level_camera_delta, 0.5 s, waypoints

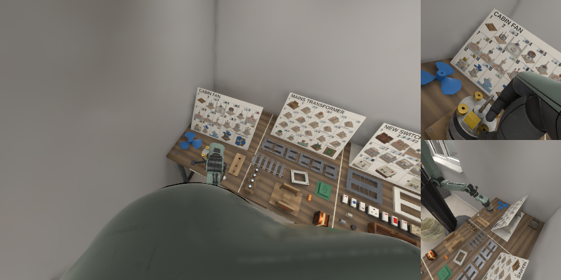R 10 885 455, -7 99 13, 21 -11 97, 10, tips 20 35 148, 21 74 149, 8 54 75, -14 52 68. Base. Head -17 57. Camera 1001, 0 84 54, 100 0 0

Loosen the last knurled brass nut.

R522490542489557494502t500499499i499505500m500499510r500496511 B500500500
